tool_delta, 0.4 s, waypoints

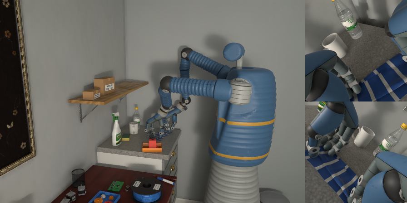R 161 735 2172, 1 100 0, -99 1 17, 0, tips 26 65 199, 38 79 200, 7 77 198, -22 81 193. L 39 736 2027, 9 99 -6, 83 -11 -55, 41, tips 26 -41 198, 37 -108 200, 7 -108 199, -22 -108 194. Camera 1637, 0 21 98, 100 0 0

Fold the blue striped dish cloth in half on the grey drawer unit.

R499501503500500500501t504529489i498486494m501496497r500500500 L500500502499500500488t500494500i500508500m500507500r500506500
